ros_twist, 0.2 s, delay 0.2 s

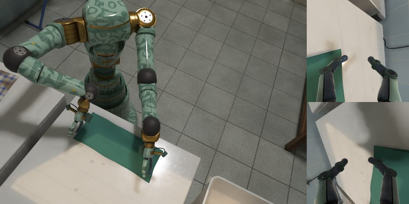R 451 -222 63, 44 -47 -77, -53 56 -64, 35, tips 0 -23 96, 0 23 96. L 676 -9 64, 75 -27 -60, 36 -60 71, 34, tips 0 23 96, 0 -23 97. Camera 909 -210 974, -47 30 -83, 33 93 15

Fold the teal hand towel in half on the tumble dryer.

right_twist: {linear: {x: -0.077, y: 0.083, z: 0.131}, angular: {x: 0.00, y: 0.00, z: 0.00}}
right_gripper: {position: 0.035}
right_thumb: {thumb_x: 0.000, thumb_y: 0.000, thumb_z: 0.000}
right_index: {index_x: 0.000, index_y: 0.000, index_z: 0.000}
left_twist: {linear: {x: -0.075, y: 0.085, z: 0.130}, angular: {x: 0.12, y: 0.29, z: 0.00}}
left_gripper: {position: 0.034}
left_thumb: {thumb_x: 0.000, thumb_y: 0.000, thumb_z: 0.000}
left_index: {index_x: 0.000, index_y: 0.000, index_z: 0.000}
